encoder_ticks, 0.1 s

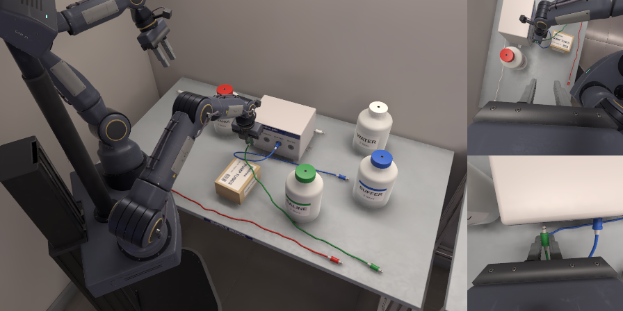R joints -44 80 -18 58 3 43 -4, 544 179 76, 16 14 -98, 64 -77 0, 15. L joints 18 -20 5 102 0 81 -60, 314 306 455, 26 -25 -93, -68 -73 0, 36. Torso joints 590. Base. Camera 143 -836 1176, 21 65 -73, 92 -38 -7
1552,2960,1845,2711,2087,2534,2007,15,2256,1826,2100,3213,2052,2969,1369,36,590,0,0,2048

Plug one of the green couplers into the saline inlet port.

1552,2961,1845,2708,2087,2535,2007,0,2256,1826,2100,3213,2052,2969,1370,36,590,0,0,2048
